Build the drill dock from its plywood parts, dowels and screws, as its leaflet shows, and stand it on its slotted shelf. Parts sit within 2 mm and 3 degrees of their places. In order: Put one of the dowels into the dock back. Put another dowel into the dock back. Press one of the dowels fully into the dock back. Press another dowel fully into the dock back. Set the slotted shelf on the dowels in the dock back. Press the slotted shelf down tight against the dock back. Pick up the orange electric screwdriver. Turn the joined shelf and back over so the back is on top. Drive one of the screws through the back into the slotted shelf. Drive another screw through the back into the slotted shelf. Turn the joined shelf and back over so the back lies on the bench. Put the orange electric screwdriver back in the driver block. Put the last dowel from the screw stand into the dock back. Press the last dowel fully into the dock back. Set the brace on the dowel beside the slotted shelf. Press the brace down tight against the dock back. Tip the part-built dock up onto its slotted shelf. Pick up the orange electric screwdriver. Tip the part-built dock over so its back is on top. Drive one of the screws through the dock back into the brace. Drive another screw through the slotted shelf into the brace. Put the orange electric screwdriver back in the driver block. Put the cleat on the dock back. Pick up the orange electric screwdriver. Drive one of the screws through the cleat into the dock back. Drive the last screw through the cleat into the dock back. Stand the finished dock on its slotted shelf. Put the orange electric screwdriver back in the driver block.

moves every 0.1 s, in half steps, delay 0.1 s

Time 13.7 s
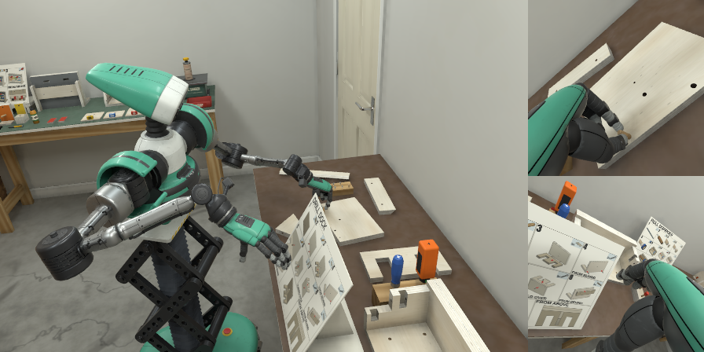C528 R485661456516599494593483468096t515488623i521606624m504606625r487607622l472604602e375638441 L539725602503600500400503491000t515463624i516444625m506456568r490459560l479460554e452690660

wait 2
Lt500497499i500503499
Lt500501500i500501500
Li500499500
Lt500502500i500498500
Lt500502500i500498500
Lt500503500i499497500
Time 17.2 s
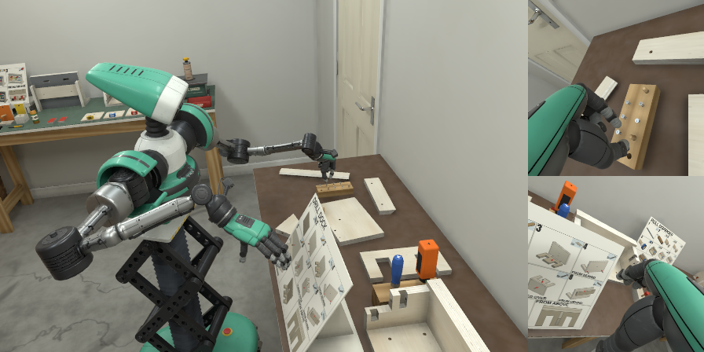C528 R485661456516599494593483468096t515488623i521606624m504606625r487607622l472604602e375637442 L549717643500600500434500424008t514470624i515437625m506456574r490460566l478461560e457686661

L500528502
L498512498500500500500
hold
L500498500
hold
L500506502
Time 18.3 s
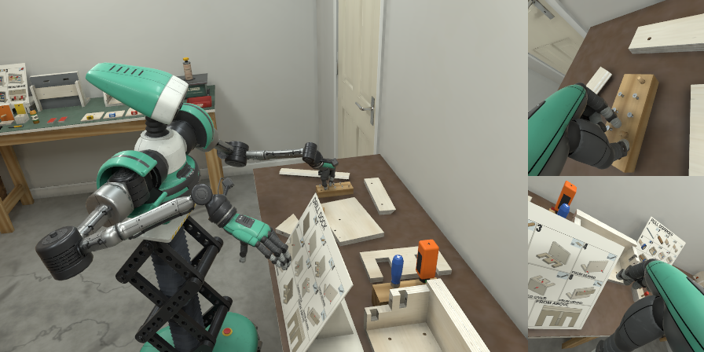C528 R485661456516599494593483468096t515488623i521606624m504606625r487607622l472604602e375637442 L549726644500600501435500424008t514470624i515437625m506456574r490460566l478461560e455688660

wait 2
Lt500495500i500505500
hold
Li501506500
Lt501496500i501506500
Lt501496500i501506500
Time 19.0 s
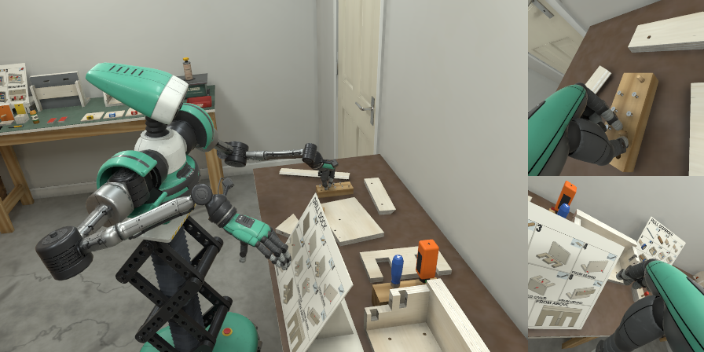C528 R485661456516599494593483468096t515488623i521606624m504606625r487607622l472604602e375637442 L548726644500600501436500424001t515465624i516441626m506456574r490460566l478461560e455688660

Lt500496500i500506500
Lt500497499i500504498r500500499
Lt500495498i501506497m500500497r500500497l501500498
Li501505498
Lt501493498i501506498m500500497r500500497l501500497
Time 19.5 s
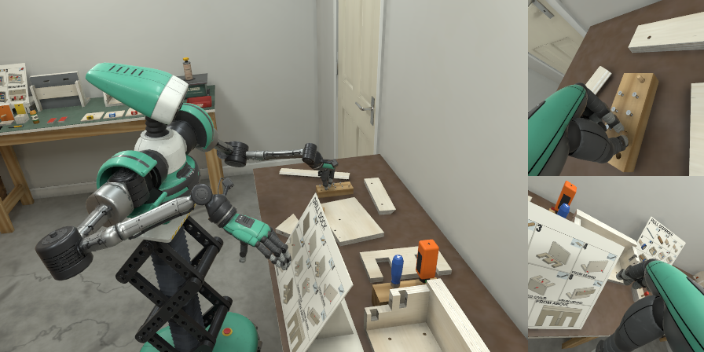C528 R485661456516599494593483468096t515488623i521606624m504606625r487607622l472604602e375637442 L548726644500600501436500424000t515464625i516445626m506456573r490460565l479461559e455688660

Lm500500497r500500497
hold
Lm500500497r500499498l500499498
hold
L500494500
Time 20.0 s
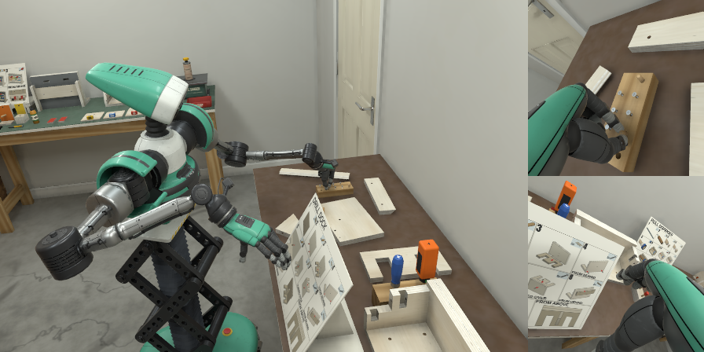C528 R485661456516599494593483468096t515488623i521606624m504606625r487607622l472604602e375637442 L548726644500600501436500424000t515463624i516445626m507456569r490460561l479460556e455688660

L500478500
L500458498500502500500e510486510
L500446490500506500500
L498448474500512500500
L497466446500524500500
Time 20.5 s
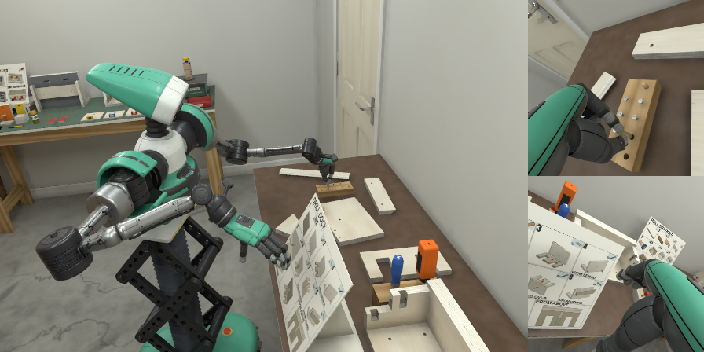C528 R485661456516599494593483468096t515488623i521606624m504606625r487607622l472604602e375638441 L549719643500600501434500425000t515463624i516445626m507456567r491459560l479460555e456686662

L495486424500534502500
L494494414500538502500
L494494414500538500500
L494494414500538500500
L494494416500538500500
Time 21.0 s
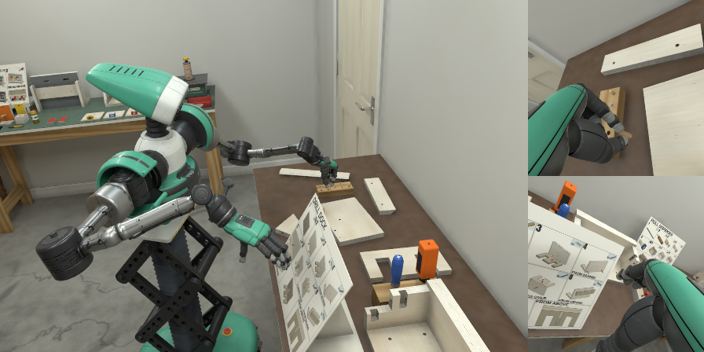C528 R485661456516599494593483468096t515488623i521606624m504606625r487607622l472604602e375638441 L547714624500600501415500447000t515463624i516445626m507456567r491459560l479460555e458687659

L494494416498538500500e514500484
L494494416498536500500
L496494416498538498500
L494494414498538500500
L494494416500538500500
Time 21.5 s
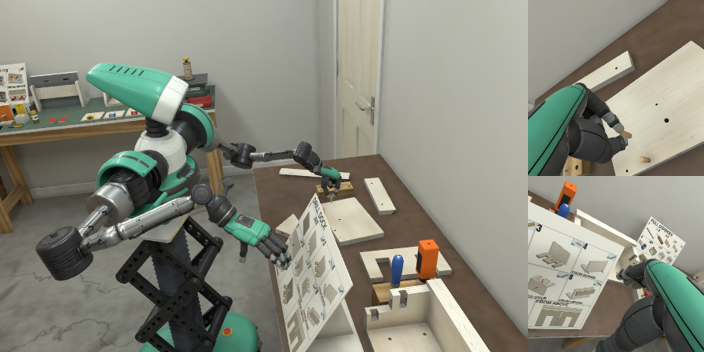C528 R485661456516599494593483468096t515488623i521606624m504606625r487607622l472604602e375638441 L546712601500600501402501480000t515463624i516445626m507456567r491459560l479460555e462688653

L496494416500538500500
L494498418498536500500
L495506424498532500500
L497526444500524500500
L497542464498516500500
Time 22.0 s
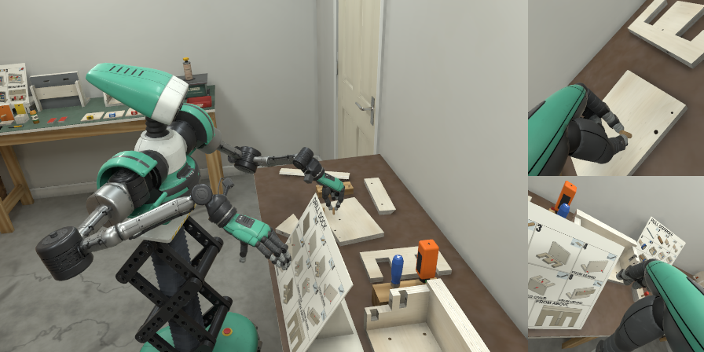C528 R485661456516599494593483468096t515488623i521606624m504606625r487607622l472604602e375638441 L545712579500600501401500514000t515463624i516445626m507456567r491459560l479460555e467688644

L498544484498508498500
L500534496
L500516502
hold
hold
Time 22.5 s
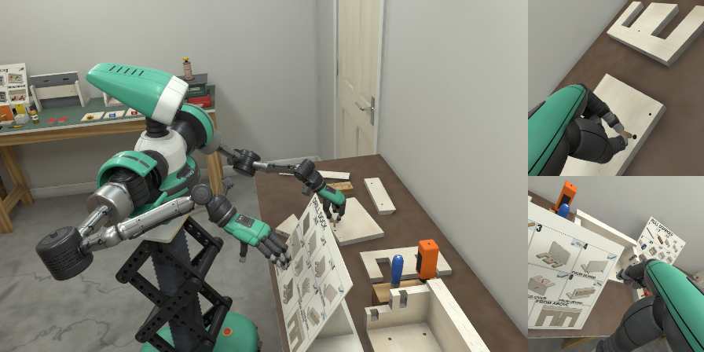C528 R485661456516599494593483468096t515488623i521606624m504606625r487607622l472604602e375638441 L545721574501600500402501522000t515463624i516445626m507456567r491459560l479460555e466691642

hold
L502504500498500504500
L504508502496500506500
L504508502496500506500
L504508502496500506500
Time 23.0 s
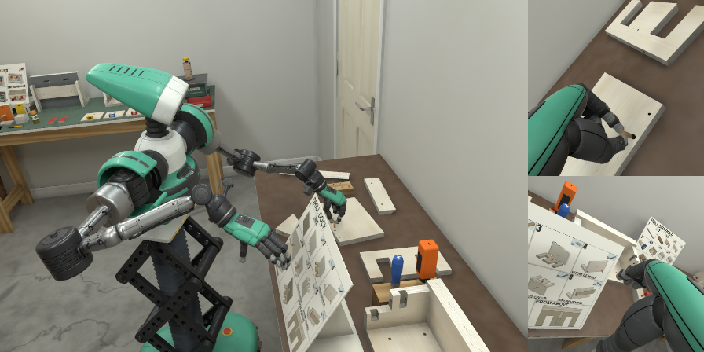C528 R485661456516599494593483468096t515488623i521606624m504606625r487607622l472604602e375638441 L545722574498600499402499522000t515463624i516445626m507456567r491459560l479460555e466691642

L504506500496500506500
L502506500496500506500
L502504502t501495499i501505499
hold
L500500500
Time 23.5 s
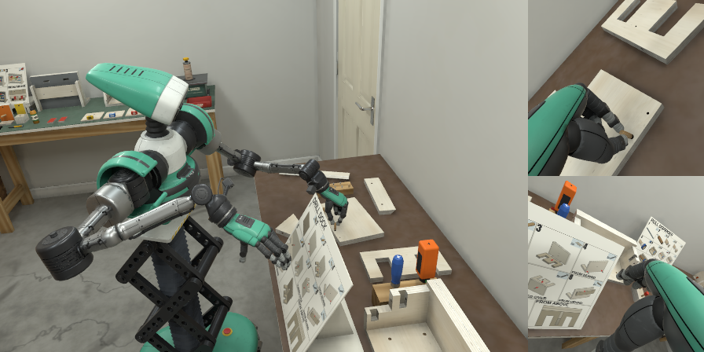C528 R485661456516599494593483468096t515488623i521606624m504606625r487607622l472604602e375638441 L546724574494600496403495522000t515463624i516445626m507456567r491459560l479460555e466690641

Li501506498m500500501
hold
L498504500
L498508500
L500508500
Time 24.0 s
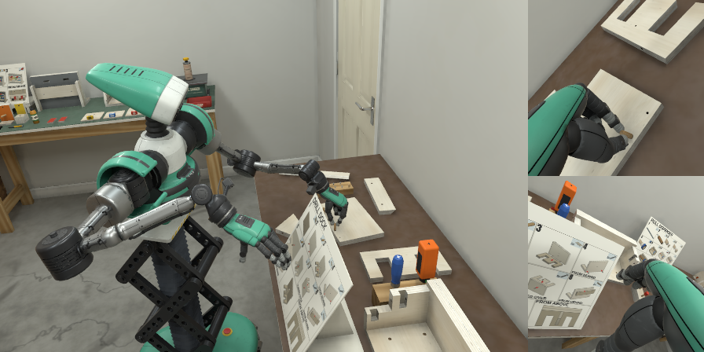C528 R485661456516599494593483468096t515488623i521606624m504606625r487607622l472604602e375638441 L546724574494600496403495522000t515463625i517445626m507456568r491459560l479460555e466691641

L500506500500500498500
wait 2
Lt500496499i500504499
L500502500t500499500i500501500
Lt500501500i500499500
Lt500501500
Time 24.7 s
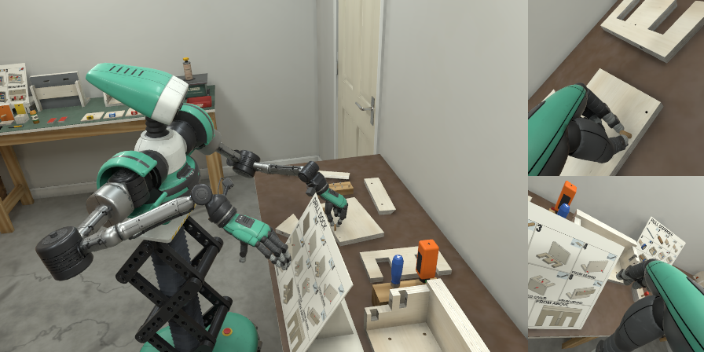C528 R485661456516599494593483468096t515488623i521606624m504606625r487607622l472604602e375638441 L546725574495600496402496522000t515464625i516445626m507456568r491459560l479460555e466691641

Lt500502500i500498500
Lt500503500i500497500
Lt500505500i499493500m500500501r500500501l500500501
Lm500500502r500500502l500501502
Lm500501503l500502503
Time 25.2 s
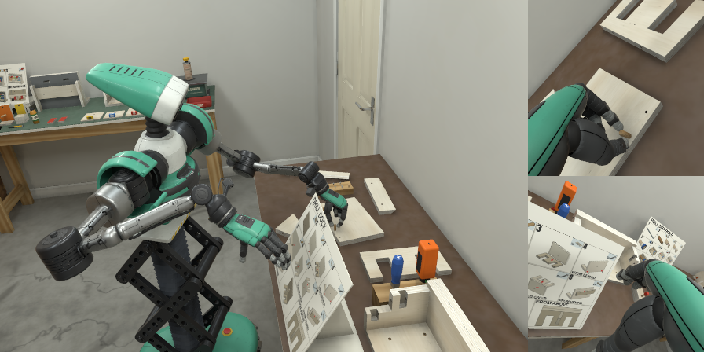C528 R485661456516599494593483468096t515488623i521606624m504606625r487607622l472604602e375638441 L546726574495600496402496522004t515468625i516441626m507456569r491459560l479459555e465691641

Lm500501504r500500502l500501503
Lr500500502
Lm500500502l500500502
Li500500499r499500502
hold
Lr500500502
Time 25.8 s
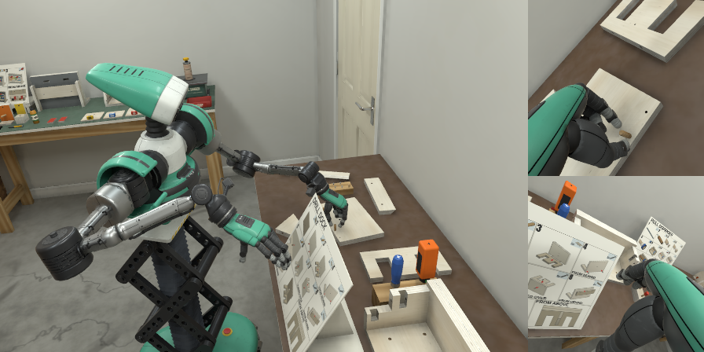C528 R485661456516599494593483468096t515488623i521606624m504606625r487607622l472604602e375638441 L546725574495600496402496522008t515470625i516437625m507457574r490459565l478461559e465691641

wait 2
L500486500
L500470500e510488506
L500458500
L498454500
L500460500
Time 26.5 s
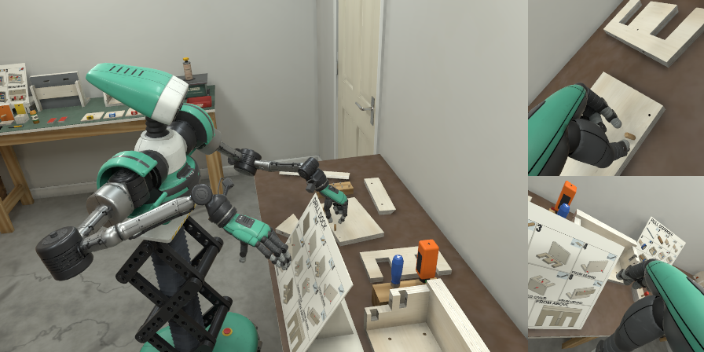C528 R485661456516599494593483468096t515488623i521606624m504606625r487607622l472604602e375638441 L546720574495600496402496522008t515470625i516437625m507457574r490459566l478461560e467689642

L500468500
L500482500
hold
hold
L500498500t501500500i499499501
Lt515494499i499489501m499500506r500501501
